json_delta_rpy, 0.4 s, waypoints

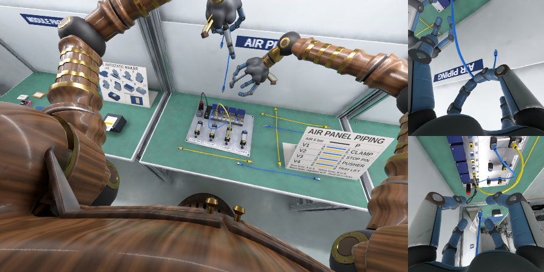R 768 -6 344, 0 54 -84, -64 64 41, 70, tips 0 -44 179, 45 0 179, 0 45 178, -45 0 179. L 839 90 573, 59 -23 -77, -16 91 -39, 0, tips 0 7 164, 115 0 177, 0 -10 163, -116 0 177. Base. Camera 105 17 877, 49 13 -86, 25 -97 0

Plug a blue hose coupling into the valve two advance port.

{"right": {"rotation": {"roll": 0.0, "pitch": -0.1, "yaw": 0.0}, "thumb": {"thumb_x": 0.0, "thumb_y": -0.1, "thumb_z": 0.0}, "index": {"index_x": 0.1, "index_y": 0.0, "index_z": -0.1}, "middle": {"middle_x": 0.0, "middle_y": 0.1, "middle_z": -0.1}, "ring": {"ring_x": -0.1, "ring_y": 0.0, "ring_z": -0.1}}, "left": {"position": {"x": 0.1, "y": 0.0, "z": 0.1}, "rotation": {"roll": -0.1, "pitch": -0.1, "yaw": -0.1}, "thumb": {"thumb_x": 0.0, "thumb_y": -17.9, "thumb_z": -17.9}, "index": {"index_x": -0.1, "index_y": 0.0, "index_z": 0.0}, "middle": {"middle_x": 0.3, "middle_y": 27.2, "middle_z": -25.6}, "ring": {"ring_x": 0.3, "ring_y": 0.0, "ring_z": 0.1}}, "base": {"forward": 0.1, "left": 0.0, "turn_left": 0.0}}
